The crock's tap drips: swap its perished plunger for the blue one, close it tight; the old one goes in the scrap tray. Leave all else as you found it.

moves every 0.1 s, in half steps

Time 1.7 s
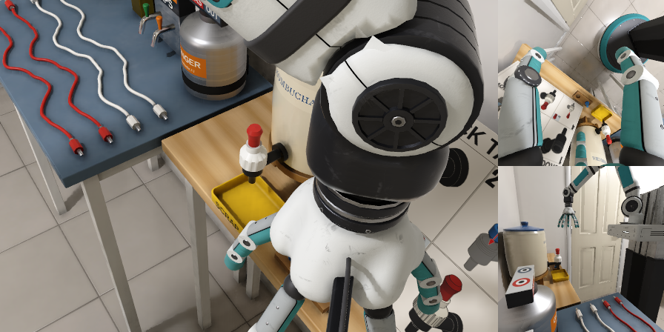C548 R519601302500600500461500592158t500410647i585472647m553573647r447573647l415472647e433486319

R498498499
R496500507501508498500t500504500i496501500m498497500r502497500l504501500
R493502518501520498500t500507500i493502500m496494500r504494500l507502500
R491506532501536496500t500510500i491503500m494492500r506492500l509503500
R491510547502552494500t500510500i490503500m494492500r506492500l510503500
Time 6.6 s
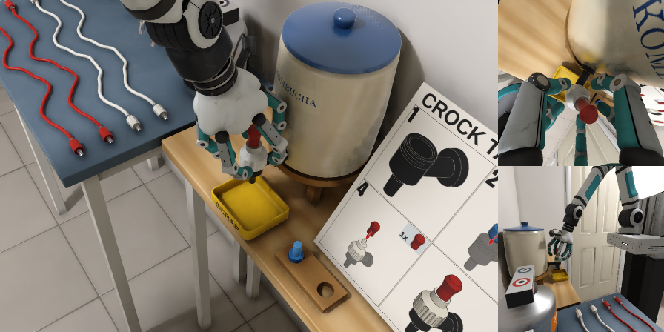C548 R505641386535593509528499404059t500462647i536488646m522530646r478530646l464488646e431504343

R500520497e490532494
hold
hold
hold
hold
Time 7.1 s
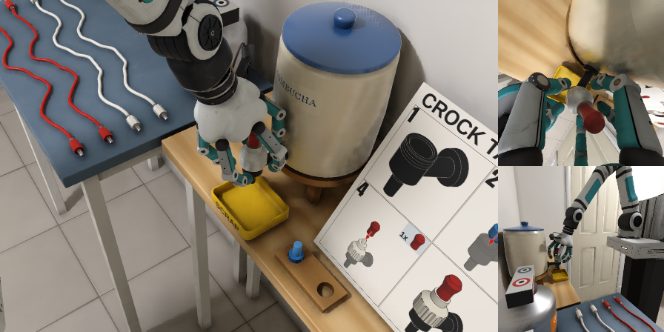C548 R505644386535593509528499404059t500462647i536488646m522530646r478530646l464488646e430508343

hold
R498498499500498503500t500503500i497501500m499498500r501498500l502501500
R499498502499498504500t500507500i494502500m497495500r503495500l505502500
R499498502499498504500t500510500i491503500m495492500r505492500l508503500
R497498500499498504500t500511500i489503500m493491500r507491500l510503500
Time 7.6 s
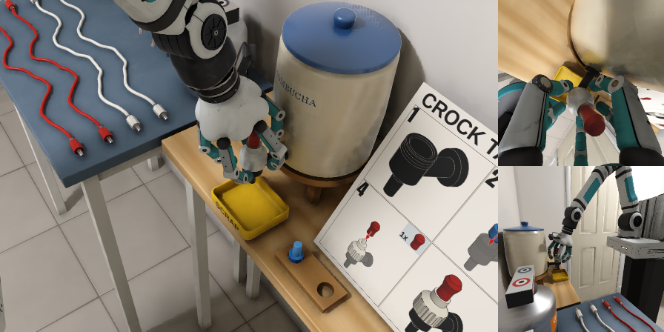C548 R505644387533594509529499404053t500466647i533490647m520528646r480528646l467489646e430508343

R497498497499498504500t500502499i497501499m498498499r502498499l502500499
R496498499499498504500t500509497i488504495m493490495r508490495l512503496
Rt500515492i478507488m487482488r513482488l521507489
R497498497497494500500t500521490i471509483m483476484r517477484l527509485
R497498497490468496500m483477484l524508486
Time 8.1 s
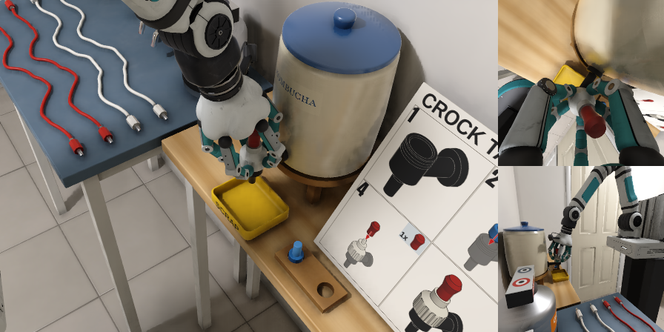C548 R505645387529595508533498406036t500475645i526492646m516522645r485521645l476491644e431509343

R497496497483440496500
R497496497477420493500i472505484m485476484l522512487
R497498497471408491500i472503484m487475484r520481484l521514486
R498496496469402489500t500517491i473501485m488473484l521515487
R498496496468400491500t500515492m488472482r521479482l522514486
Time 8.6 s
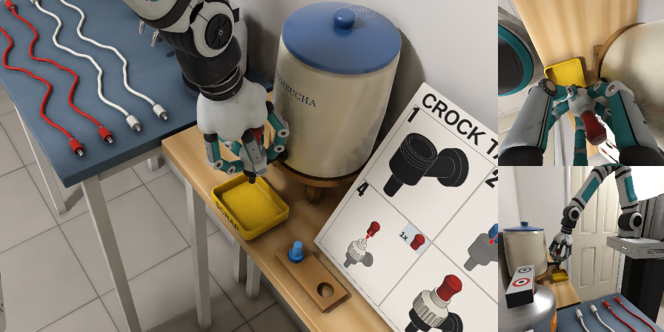C548 R505644388529595509587478456036t500478644i524496644m514525646r483522647l476491644e431509343

R501496496468400488500i474500487r521477481
R501496496468402488500t500513494i475499488m486471481r522476480
R501496496468402488500
R503498497468402488500i477499489r523477480l523513485
R503498497468402488500i478499491r523478481
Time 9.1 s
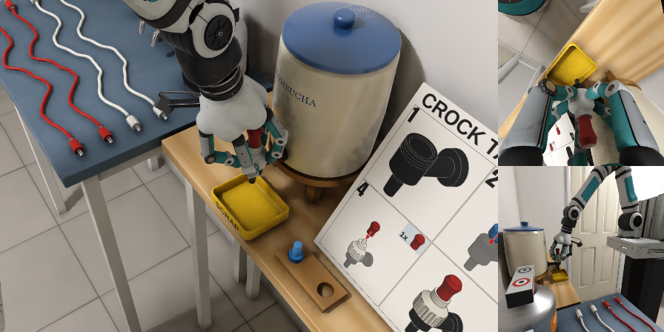C548 R504644387528596509582472550036t500477644i522495643m514523646r482522647l475492645e431508343

R501498498469402487500
R501498498469402487500i479501491m487475483r524478480l524514483
R501500498468400485500
R501500498468400485500t500516492i480502492m489477486r526478478l526514482
R501500498469402487500
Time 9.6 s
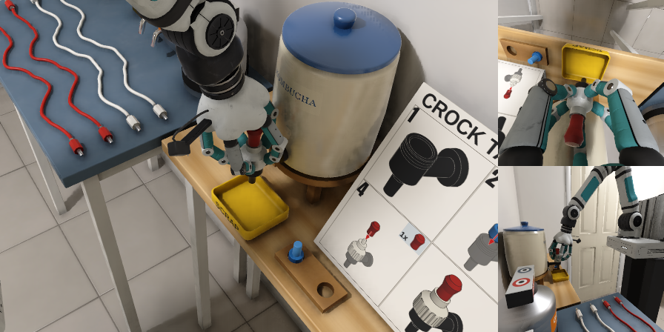C548 R504644387527596509512487598035t500475646i522492643m513520643r482521647l473493646e431508343

R501502498469402487500t499518490i480505491m489481489r525479479l527513481
R500502497469402484500i480508491m488483491r523479481l528511482
R500502497471402485500t499520489i480510491m487485492r521480482l528510482
R500502497471402485500
R500502497471402485500t499521488i480513489m485486492r520481484l528509481
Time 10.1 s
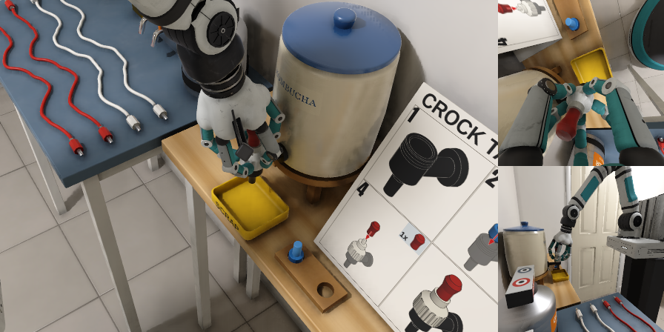C548 R505643387527596508422517560034t500473647i523487645m516517642r486519643l473493646e431508343

R500502497469402487500t499521488r518482485
R501502496469402487500t499522488i478514487m483487491r517483487l527507482
R501502496471404488500
R501502496474416488500i476513485r515483489l526506484
R501502496481434489500
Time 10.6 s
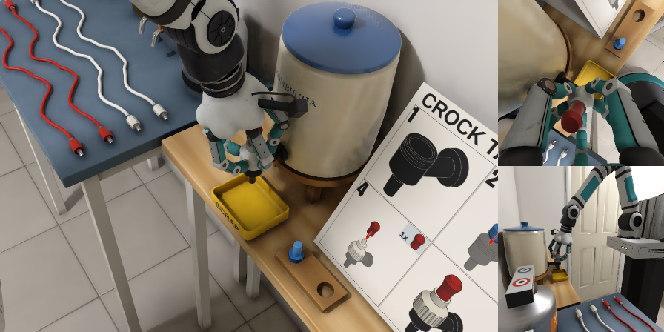C548 R504643387527596508408528471035t500472647i525489647m518517644r488520641l476493644e431508343

R500502497489462491500m481487490r514483491l524505486
hold
Rt499523487i475513484m480487489r513483491
hold
R498498499500500500500m480487488r512483491l524504486
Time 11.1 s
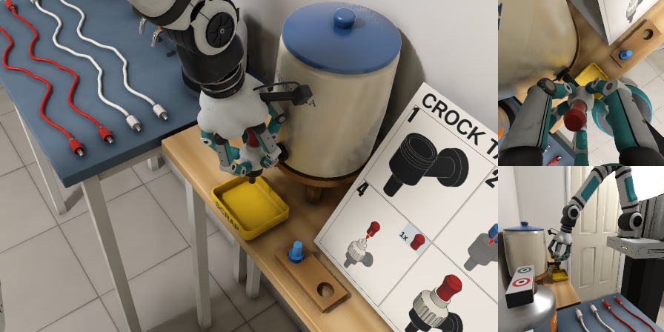C548 R504643387527596509415528455035t500472647i526490647m517518645r487520641l477492644e430508343

hold
Ri474513483r512483492l524503487
hold
R498500499t500520489i477511486m484487490r510485493l521503489
R498502499499502492500t500509496i490505495m493495496r505494497l509502496
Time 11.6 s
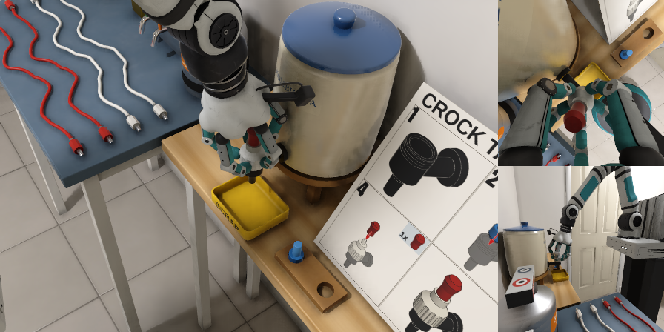C548 R505643387525596509415527455035t500472647i525491647m516519645r487520642l476492644e431508342

R500502497500502487500t500499500i500499500m501500500r501500500l500501500
R500502497500502487500i501500500r500501500l500501500
R498502499501502490500i501500500m500501501l500500499
R500502497t500500499m500501500l500500499
R500502497503506497500t500499499i501500499m501502500r498501500l498499500
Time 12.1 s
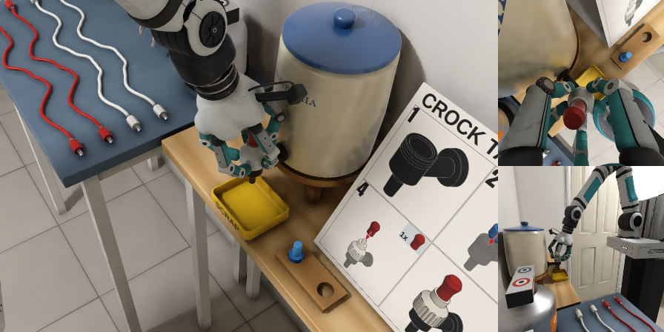C548 R505643387532594509416533456039t500470647i528490647m518520645r486521642l475492644e429508342

R500502497510528501500t500494499i507498499m503506500r495506501l493498501
R501500496517554504500t500491499i511497499m505510500r490511503l488496502
R500498497526576507500t500493500i509498500m504509501r490512504
R498498499530588508500t500497500i504500500r494507503l494498502
R498498499533594508500r498502502l499500501
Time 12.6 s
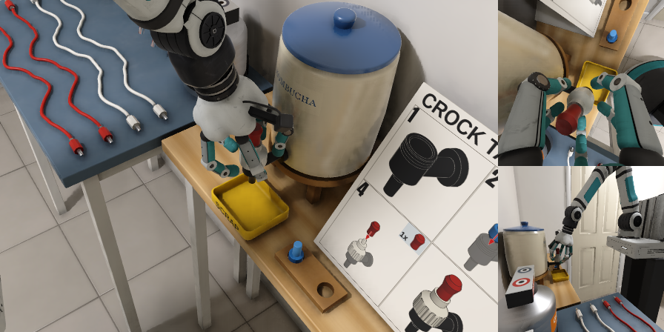C548 R505644387533594509406531513061t500461646i537488647m523530646r476533646l463488646e430508343

R498498499535596509500m500501501r501498501
R497498497535596509500
R498498496533596510500
R500498497533596510500
R500500497533596508500
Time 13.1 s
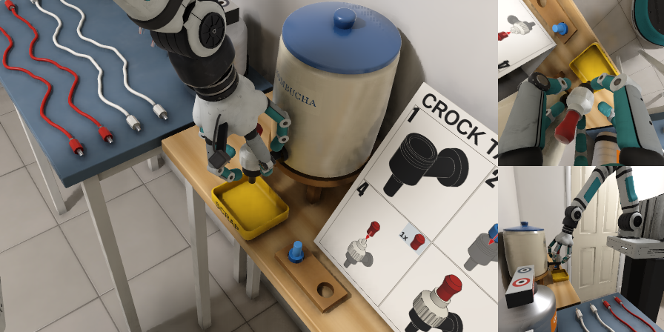C548 R505644387532594509456507590061t500462646i537488647m523531647r477531647l464488646e429508342

R500500497533596508500
R500498497533596510500
R500496497533596510500
R498498496535596509500
R497498497535596509500
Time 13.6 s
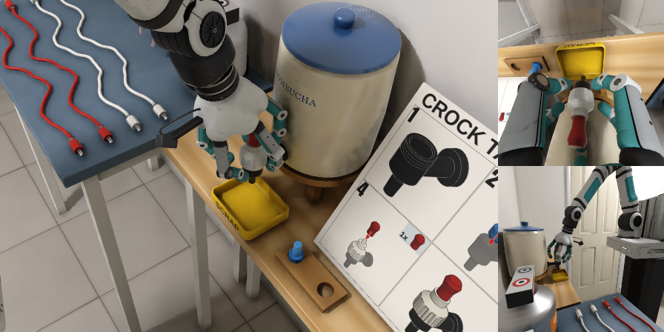C548 R505644387533594509537479590061t500462646i537488647m523531647r477531647l464489646e429508342

R498498499535596509500
R498498499533596508500
R500498497532596509500
R500498497533596510500
R500500497535596509500
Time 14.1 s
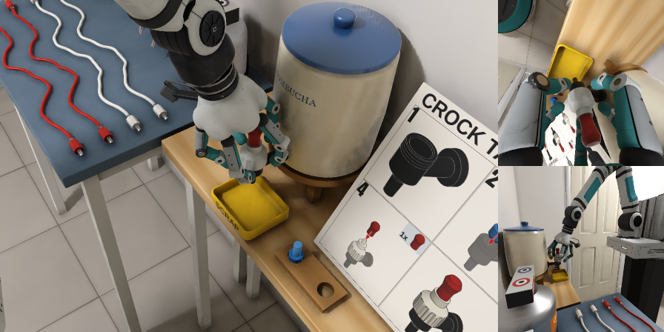C548 R505644387532594508594467505061t500462646i537488647m523531647r477531647l464489646e430508343

R498500499535596509500
R497498497535596509500
R500498497533596508500
R500498497533594508500
R500498497530584508500
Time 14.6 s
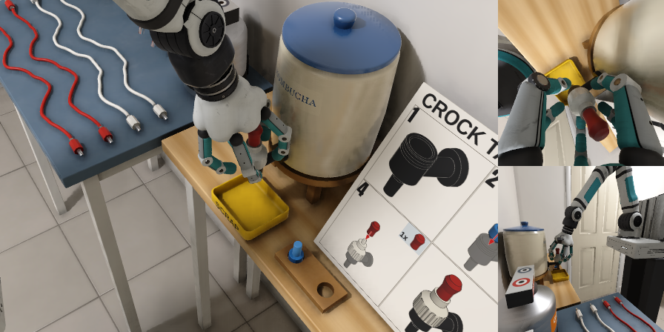C548 R505644387533594509559487420061t500462646i537488647m523531647r477531647l464489646e430508343

R498498496525570508500
R498498499515542505500
R498498499
R500498497501502498500
hold
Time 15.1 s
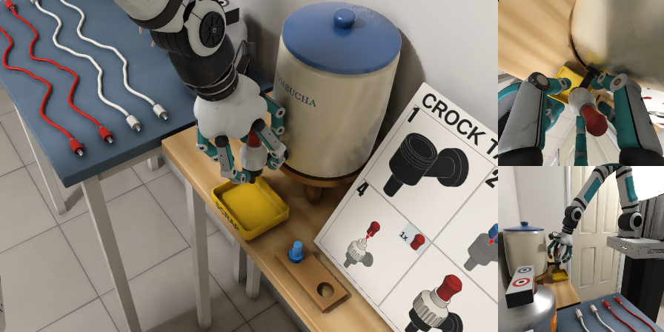C548 R505644387533594509528499404061t500462646i537488647m523531647r477531647l464489646e430508343

hold
R498498496499498502500i499500500m499499500r501499500
R498496496499498504500t500504500i496501500m497496500r503496500l504501500
R500498497498498506500t500507500i493502500m495493500r505493500l507502500
Rt500510500i490503500m494491500r506491500l510503500
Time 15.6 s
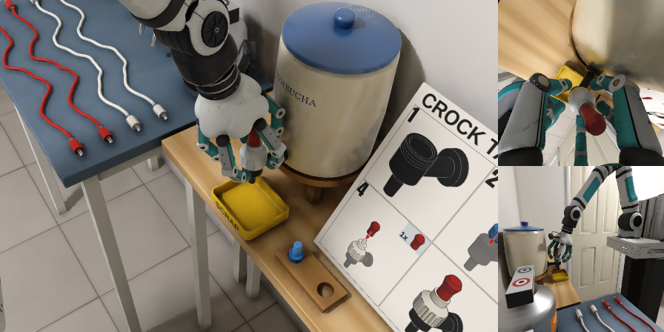C548 R505644387531595508529499404056t500463646i535489647m521529647r479529647l466489646e430508343

R500498497499498502500t500511500i489503500m495494500r505494500l510503500
R500496497497492500500t500504500i495502500m496495500r503495500l504501500
R500498497491468498500t500504500i500500499m499499499r503496499l505501500
R498498496483442496500t500503498i494502497m497494497r504495497l504502498
R498498496477422493500t500508497i487503494m493488494r508491494l511505495
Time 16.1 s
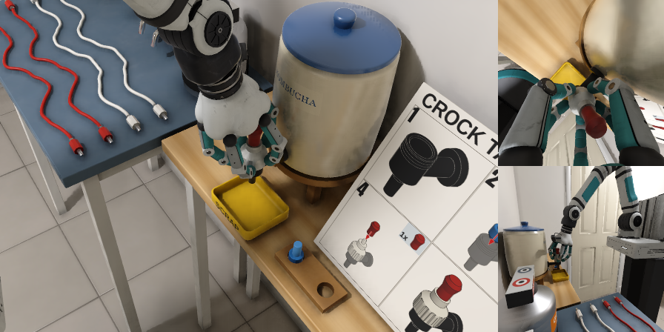C548 R505644387529595508552491415039t500473647i528491647m516523647r484521647l475491647e430508343

R500498497472408492500t500509496i484504494m492487493r509490494l512506494
R500496497470404492500i486503494m492486493
R498496496470402492500t500507497i487503495
R498498496469402489500i488501496m494485493
R500498497469402489500m494484493r511489493
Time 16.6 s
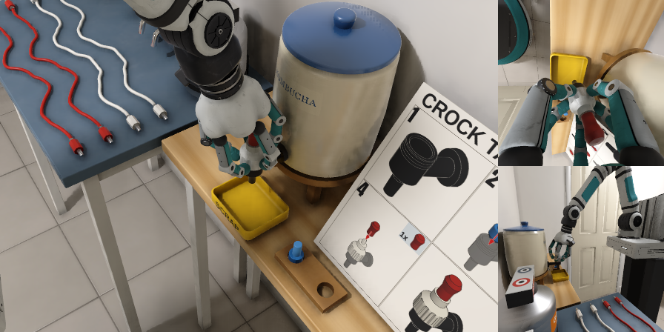C548 R505644387529595509596472493038t500475645i525494645m515524647r483522647l476492646e430508343

R500498497468402491500
R500498497469402489500m494482492r512487491l511505494
R500498497469402489500t500508497i487502495m494480491r513485490l513506493
R498498499469402489500t500510496i486502494m493479489r515483488l515507491
R498500499468402488500m494480490l516508491
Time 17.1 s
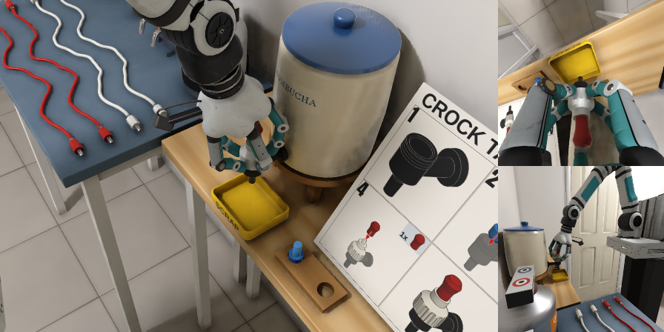C548 R505643387528596509564475573037t500474645i524493645m513523646r483522648l475492646e430508343

R500500497468402488500i488503495m495481491l517509490
R498500496469402489500i489503496m496483493
R498500496469402489500
R501498496468402488500t500512494i491505497m495486495l518510489
R501498496469402487500
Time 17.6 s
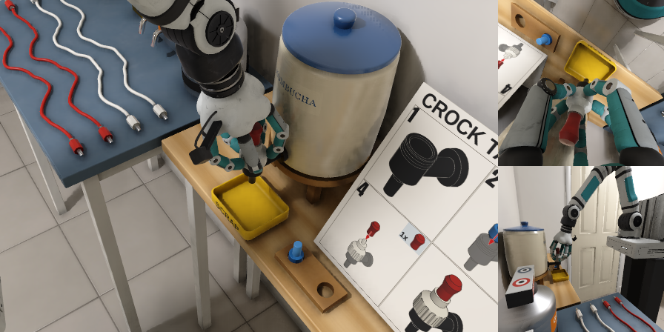C548 R505643387528596508476499597035t500473646i522490644m514519644r484521647l473491647e430508343

R501498496471402488500i490507497m494489496r513486490l519510489
R501500496469402489500
R501500496468402488500t499514494i489508495m492490496r511487492l520510488
R501500496469402487500
R501500496469402487500
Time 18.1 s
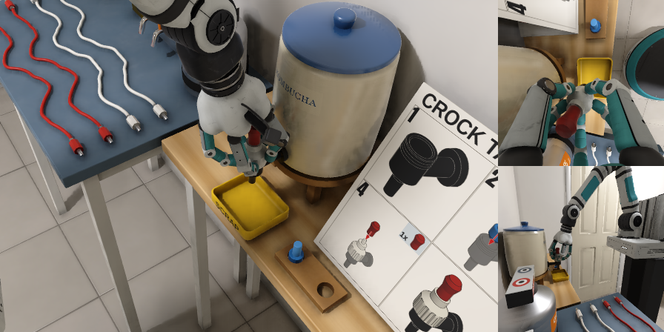C548 R504643387527596508406525525035t500471647i525490647m516518644r485519644l475490647e430508343

R501500496471404488500t499515492i487507493m491491496r510489494
R501500496475416489500
R501500496479434490500i485505492m489492495r508490495l517510490
R501502496488462492500
Ri483503492m488491494r507489496l516509491
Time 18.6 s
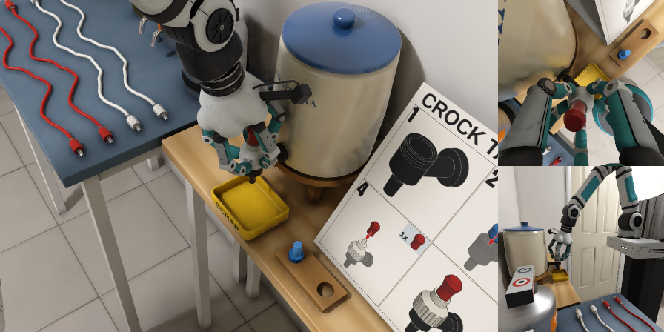C548 R505643387528596508415528456035t500472647i526492647m518519646r487519643l477491645e430508343

hold
hold
R500498497500500500500
Rm487491494r507489496
hold
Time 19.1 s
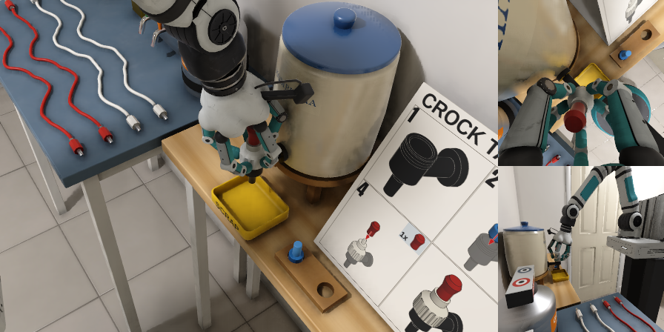C548 R505643387526596508415527455035t500472647i526491647m518519646r486519644l476491645e430508342

hold
R500500497501502493500t500510496i489502495m492495497r504493498l510505496
R500500497501502490500t500502499i498500499m499499499r501499499l502501499
R498502496502502489500t500499500i501500500m500501500r499500500l499500500
Rm500501500r500501500
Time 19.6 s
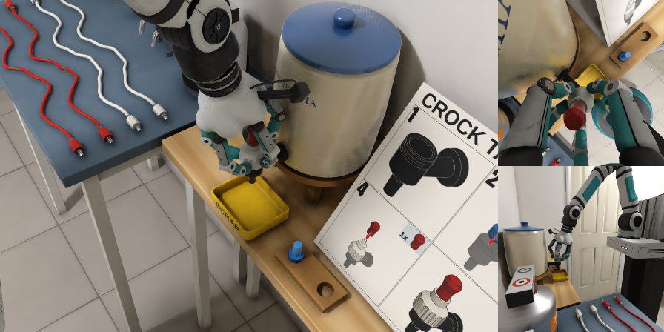C548 R504643387530595508415530456037t500471647i527491647m518519646r486520644l476491645e429508342

R500500497501502496500t500500499i501500500m500501500r500501501
R501500496504508498500t500500499m500501500r500501501l499500500
R501500496511532502500t500497499i504499499m502503500r498503500l496499500
R500500497520558504500t500492500i508497499m504509500r493508501l491497501
R500498497527578505500t500491499m504509500r491511501l488496500
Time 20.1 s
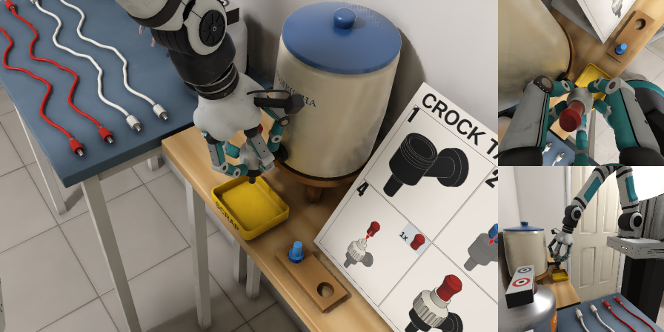C548 R505643387532594509408533481046t500466646i531490647m520523646r484524645l471490645e429508342

R500498497530590508500t500495500m502507501r493508502l492498501
R498498499532596509500t500499500m501504501r497503501l497500501
R498498499535596509500i501500500r500500501
R500498497535596509500m500501500
R498500496533596508500
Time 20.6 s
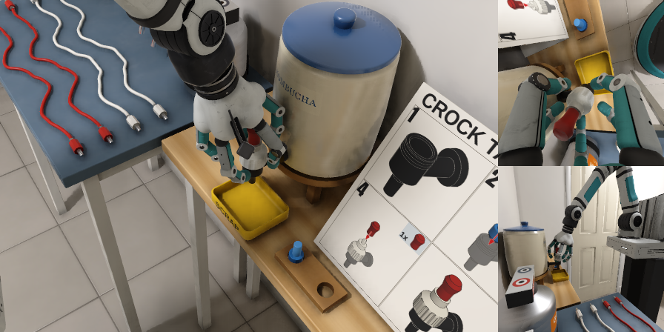C548 R505643387532594509430518569060t500462646i536488647m523530647r477531647l464488647e429508342

R498500496533596508500
R498498499535596509500
R500498497535596509500
R500498497533596510500
R498498499533596510500
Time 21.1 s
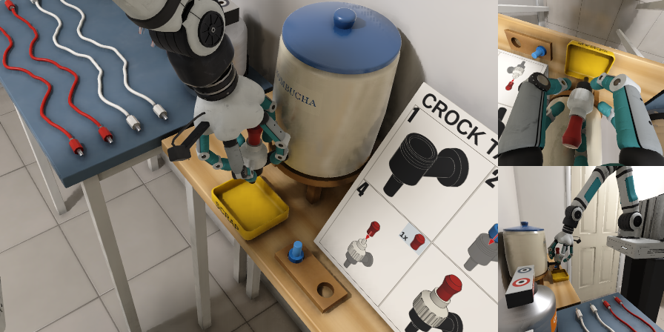C548 R505643387532594509514486598060t500462646i536488647m522531647r478531647l464488647e429508342

R498498499533596508500
R500498497533596508500
R500498497535596509500
R500498497535596509500
R498498499533596510500
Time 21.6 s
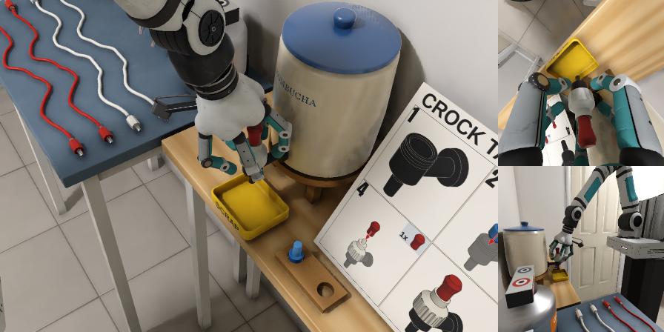C548 R505643387533594509581467548060t500462646i536488647m522531647r478531647l464488647e429508342

R498498499533596510500
R497498497533596508500
R498498496533596508500
R500498497535596509500
R500498497535596509500
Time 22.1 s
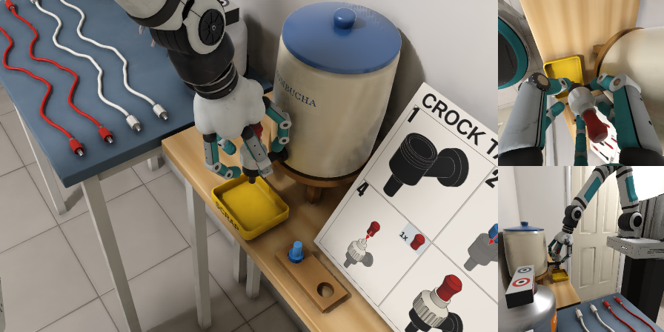C548 R505643387533594508585475454060t500462646i536488647m522531647r478531647l464488647e429508342

R500498497533594508500
R498498499529582506500
R498498499523564507500
R498498496513536503500
hold
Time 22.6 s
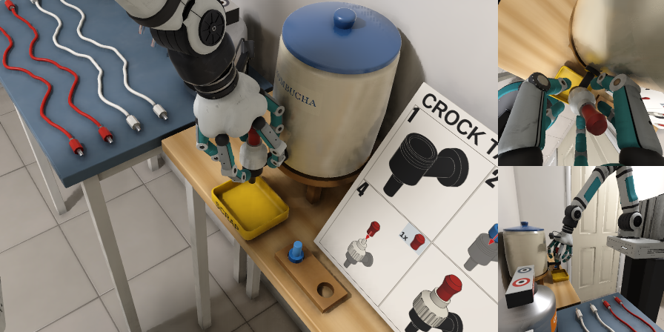C548 R505643387533594509529499404060t500462646i536488647m522531647r478531647l464488647e429508342

hold
R498498499
Rt500501500i498501500m499499500r501498500l502501500
R501500498499498502500t500505500i495502500m497496500r503496500l505502500
R501500498499498504500t500508500i492503500m495493500r505493500l508503500
R501500496499498504500t500510500i490503500m493491500r506491500l510503500
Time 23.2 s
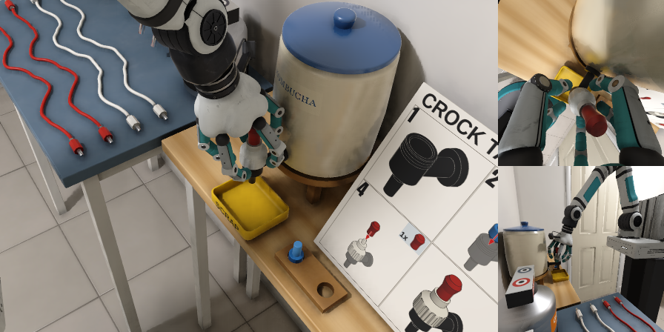C548 R505643387531595508530499404052t500466646i532490647m520528647r480527647l468490647e430508343

R501498496499498504500t500510500i495502500m496494500r503496500l505502500
Rt500505500i495502500m497496500r503496500l506502500
R500498497497494500500t500500499i498501499m499498499r501499499l502501499
R500498497490468496500t500504497i491503496m495493496r506493496l509503496
R500498497483440496500t500509496i485504493m491487493r509488493l515505493
